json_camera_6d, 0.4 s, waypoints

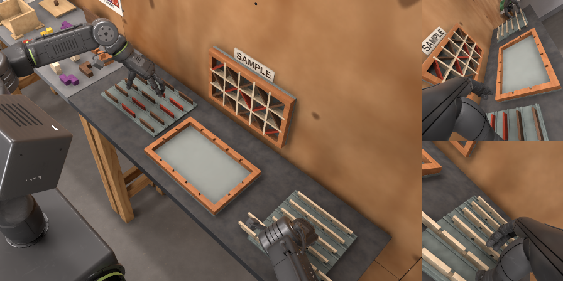R 197 247 1007, 0 64 77, 70 -54 46, 37, tips 13 14 105, 20 62 106, 5 65 105, -9 33 56, -18 33 50. L -195 -149 1219, 0 63 78, -97 -20 16, 81, tips 13 11 103, 20 -89 104, 6 -90 105, -8 -33 56, -18 -33 50. Base. Camera 995, 0 -63 -78
{"right": {"position": [0.197, 0.247, 1.007], "rotation": [-0.710, -0.544, 0.447, 0.704, -0.545, 0.455], "gripper": 0.037, "thumb": [0.013, 0.014, 0.105], "index": [0.020, 0.062, 0.106], "middle": [0.005, 0.065, 0.105], "ring": [-0.009, 0.033, 0.056], "little": [-0.018, 0.033, 0.050]}, "left": {"position": [-0.195, -0.149, 1.219], "rotation": [-0.261, 0.748, -0.610, -0.965, -0.204, 0.163], "gripper": 0.081, "thumb": [0.013, 0.011, 0.103], "index": [0.020, -0.089, 0.104], "middle": [0.006, -0.090, 0.105], "ring": [-0.008, -0.033, 0.056], "little": [-0.018, -0.033, 0.050]}, "base": [0.000, 0.000, 0.000]}

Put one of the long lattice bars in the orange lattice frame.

{"right": {"position": [0.200, 0.257, 1.017], "rotation": [-0.709, -0.544, 0.448, 0.705, -0.547, 0.452], "gripper": 0.019, "thumb": [0.013, 0.024, 0.105], "index": [0.020, 0.054, 0.106], "middle": [0.005, 0.054, 0.105], "ring": [-0.009, 0.034, 0.056], "little": [-0.018, 0.033, 0.050]}, "left": {"position": [-0.194, -0.149, 1.219], "rotation": [-0.261, 0.748, -0.611, -0.965, -0.203, 0.163], "gripper": 0.081, "thumb": [0.013, 0.010, 0.103], "index": [0.019, -0.089, 0.104], "middle": [0.006, -0.090, 0.105], "ring": [-0.008, -0.033, 0.056], "little": [-0.018, -0.033, 0.050]}, "base": [0.000, 0.000, 0.000]}
